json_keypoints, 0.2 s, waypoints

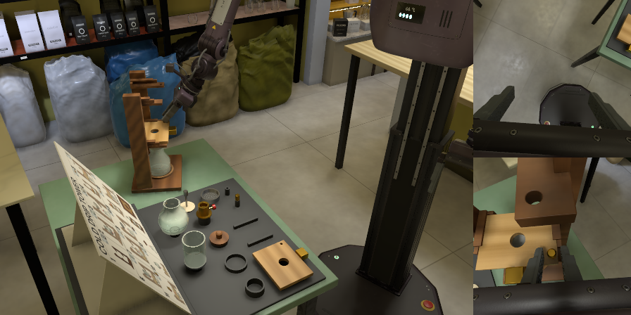R 321 -688 188, 45 -46 -77, -71 -70 0, 24. L 254 198 255, 34 -1 -94, 0 -100 1, 110. Base. Camera 1144 289 866, -64 -53 -56, -63 77 0
{"right": {"points": [267.1, -633.7, 280.0, 336.9, -672.7, 187.8, 305.2, -703.9, 187.8]}, "left": {"points": [213.3, 198.6, 368.1, 254.1, 132.8, 255.7, 254.5, 262.8, 254.9]}, "base": [0.0, 0.0, 0.000]}

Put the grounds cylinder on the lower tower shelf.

{"right": {"points": [246.1, -611.3, 295.5, 316.3, -650.8, 203.8, 284.7, -682.0, 203.8]}, "left": {"points": [214.7, 198.8, 368.4, 254.0, 133.0, 255.5, 254.5, 263.0, 254.7]}, "base": [0.2, -0.1, 0.000]}
